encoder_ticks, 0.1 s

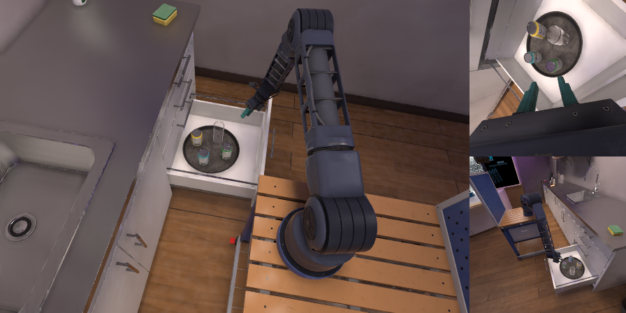R joints 78 73 -1 85 47 41 -83, 385 -781 343, 42 21 -88, -49 -76 -42, 40. Camera 402 158 1469, 0 -51 -86, -98 -15 9
2933,2874,2034,3011,2578,2511,1104,40

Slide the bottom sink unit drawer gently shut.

3018,2876,2065,3042,2622,2542,1098,40
